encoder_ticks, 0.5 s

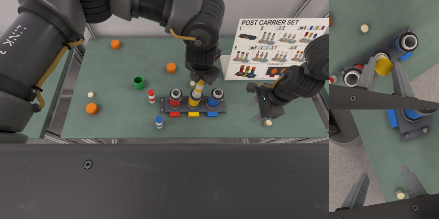R joints 87 63 -105 136 -74 -13 -104, 346 -343 172, 1 8 -100, 100 -8 0, 56. L joints 97 -13 -104 93 -64 -11 -29, 458 -147 232, 24 -24 -94, -70 -71 0, 29. Torso joints 921. Base. Camera 110 0 714, 41 0 -91, 0 -100 0
3033,2761,857,3592,1210,1904,860,56,3154,1896,864,3105,1317,1918,1721,29,921,0,0,2048

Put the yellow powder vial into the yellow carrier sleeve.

3033,2761,857,3593,1210,1904,861,56,3069,1886,800,3059,1372,1855,1673,1,921,0,0,2048
